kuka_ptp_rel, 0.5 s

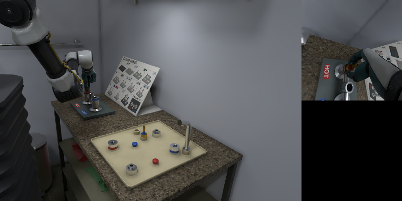R joints 20 20 87 15 -70 7, 546 -370 118, 0 1 -100, 99 -14 0, 21, tips 15 27 124, 24 61 125, 6 64 125, -10 41 57, -22 41 52. Torso joints 460. Base. Camera -697 -352 512, 89 -30 -36, -30 -95 5

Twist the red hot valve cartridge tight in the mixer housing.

PTP_REL {A1 9.16, A2 -12.14, A3 -16.29, A4 -38.15, A5 -12.98, A6 52.20}
GRIP(6.1)
SET_ring({ring_x 0.2, ring_y 1.0, ring_z -0.2})
SET_little({little_x -0.4, little_y 1.2, little_z -0.8})
